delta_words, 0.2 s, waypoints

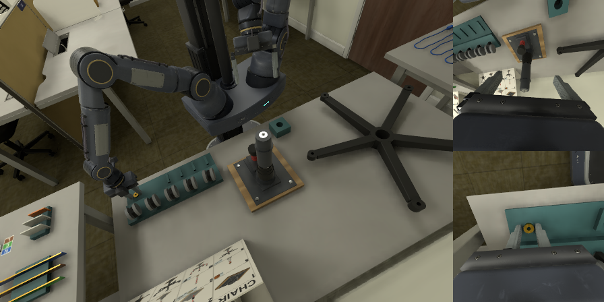R -521 724 351, 0 100 0, 91 -1 41, 30. L 21 412 575, 1 85 -52, 100 0 3, 110. Base. Camera 1426, -15 80 58, 98 18 0

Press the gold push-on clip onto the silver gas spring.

R away 1 tipaway 0 close 4 L right 0 close 1 B500500500
